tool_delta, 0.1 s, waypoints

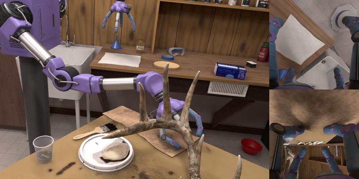R 263 539 773, 56 66 -50, 82 -53 23, 76, tips 0 -48 180, 47 -1 179, 0 47 179, -47 0 179. L -87 286 1712, 0 100 0, -10 0 -100, 195, tips 0 110 179, 110 0 179, 0 -110 179, -110 0 179. Camera 583, 4 41 91, 100 -9 0

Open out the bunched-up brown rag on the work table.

R505500458500501500502t500500500i500500500m500500500r500500500
